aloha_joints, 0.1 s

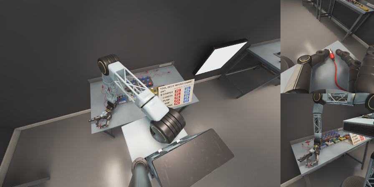R joints -19 76 12 107 76 47 -102, 371 462 880, -50 70 -50, 73 66 18, 19, tips 0 -4 171, 30 125 157, 0 38 180, -30 126 155. Torso joints 753. Camera 4 176 1890, 49 -21 -85, -40 -92 0
[-0.329, 1.329, 0.218, 1.863, 1.330, 0.827, -1.775, 0.13, 0.000, -0.004, 0.171, 0.030, 0.125, 0.157, 0.000, 0.038, 0.180, -0.030, 0.126, 0.155, 0.753]

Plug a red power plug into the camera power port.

[-0.329, 1.329, 0.218, 1.863, 1.330, 0.827, -1.775, 0.08, 0.000, 0.004, 0.166, 0.030, 0.128, 0.154, 0.000, 0.039, 0.180, -0.030, 0.126, 0.155, 0.753]
